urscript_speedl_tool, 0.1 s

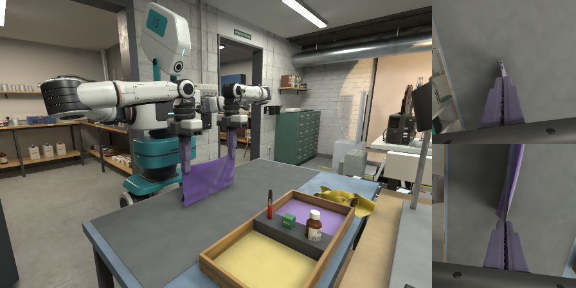R -104 222 672, 0 100 0, 72 0 -69, 2. L 64 220 844, 1 100 0, 72 0 -70, 2. Base. Camera 364, 0 20 98, 100 1 0

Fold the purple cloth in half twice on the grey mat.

speedl(in_tool([0.001, -0.011, -0.001, 0.00, 0.00, 0.00]), a=5) # right
rq_move(249) # right
speedl(in_tool([0.000, -0.012, -0.003, 0.00, 0.00, 0.00]), a=5) # left
rq_move(249) # left
set_base([0.000, 0.000, 0.00])
